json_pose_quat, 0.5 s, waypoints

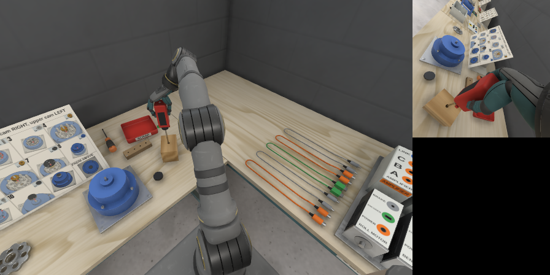R 531 -140 239, 1 -2 -100, 51 86 -1, 36, tips 16 15 104, 20 63 105, 6 62 105. Base. Camera 1 104 669, 52 -47 -71, -67 -75 0
{"arm": {"position": [0.531, -0.140, 0.239], "rotation": [0.006, 0.265, 0.964, -0.006], "gripper": 0.036, "thumb": [0.016, 0.015, 0.104], "index": [0.020, 0.063, 0.105], "middle": [0.006, 0.062, 0.105]}, "base": [0.000, 0.000, 0.000]}

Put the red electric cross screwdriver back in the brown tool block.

{"arm": {"position": [0.530, -0.140, 0.233], "rotation": [0.006, 0.265, 0.964, -0.007], "gripper": 0.021, "thumb": [0.019, 0.051, 0.091], "index": [0.019, 0.045, 0.100], "middle": [0.005, 0.046, 0.099]}}
